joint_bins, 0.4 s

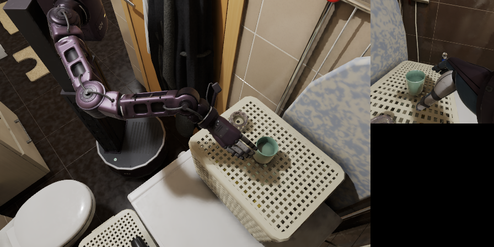R joints 71 63 -61 68 43 -46 80, 652 -489 366, 58 15 -80, 53 -81 23, 81, tips 13 -10 103, 17 86 105, 4 89 105, -10 90 102, -24 88 86. Torso joints 834. Camera 536 -828 1011, -7 51 -86, 100 7 -4

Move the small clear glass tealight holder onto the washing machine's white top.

143 119 119 129 149 102 70 255 128 128 128 128 128 128 128 128 128 128 128 128 128 128 128 128
